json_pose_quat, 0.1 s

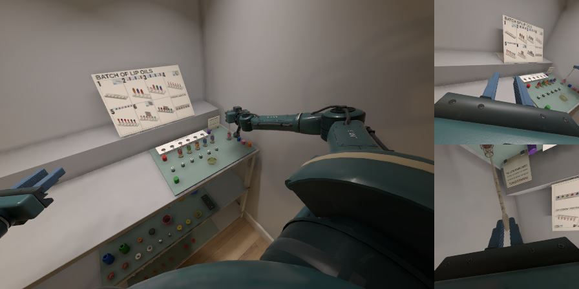R 632 -554 193, 90 -37 -22, 38 93 0, 13. L 562 141 245, 86 -50 -14, -50 -86 0, 32. Base. Head -37 38. Camera 98 -53 535, 63 -48 -61, -61 -79 0
{"right": {"position": [0.632, -0.554, 0.193], "rotation": [0.614, 0.150, 0.766, -0.120], "gripper": 0.013}, "left": {"position": [0.562, 0.141, 0.245], "rotation": [0.172, 0.729, -0.195, 0.633], "gripper": 0.032}, "base": [0.000, 0.000, 0.000], "head": [-0.654, 0.659]}

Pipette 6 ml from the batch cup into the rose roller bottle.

{"right": {"position": [0.632, -0.554, 0.188]}, "head": [-0.652, 0.659]}
